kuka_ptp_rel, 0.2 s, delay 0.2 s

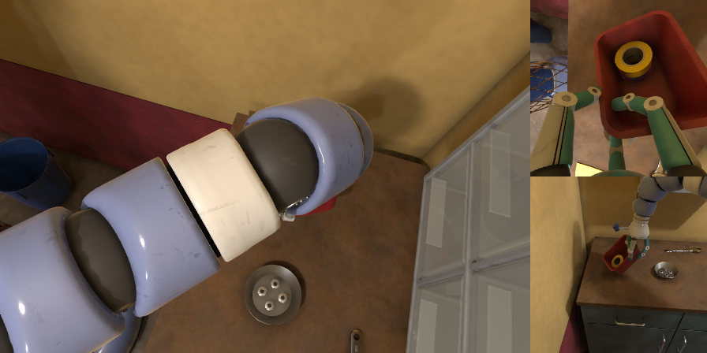R joints -14 25 -18 4 2 -31 67, 669 369 130, -15 13 -98, 94 -29 -18, 22, tips 0 -27 147, -2 -1 134, -26 8 147. Torso joints 689. Camera 659 111 731, -6 41 -91, 96 28 7

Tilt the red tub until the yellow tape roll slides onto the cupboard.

PTP_REL {A1 -1.67, A2 1.70, A3 -0.38, A4 -2.46, A5 -3.87, A6 1.24, A7 -1.19}
GRIP(26.6)
